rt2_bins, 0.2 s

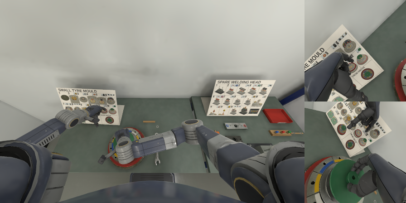R 274 180 161, 2 0 -100, 87 50 2, 32, tips 16 21 124, 25 67 126, 7 69 126, -10 43 56, -22 42 51. L 414 338 192, 0 0 -100, -98 17 0, 72, tips 15 12 123, 15 -105 123, 6 -44 74, -10 -40 66, -21 -39 60. Base. Head 0 56. Camera 105 4 831, 56 0 -83, 0 -100 0

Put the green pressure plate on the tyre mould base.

0 128 127 120 128 128 128 210 128 128 128 128 128 128 128 128 128 128 128 128 128 128 128 128 128 128 128 128 128 63 128 128 128 128 128 128 128 128 128 128 128 128 128 128 128 128 128 128 128 128
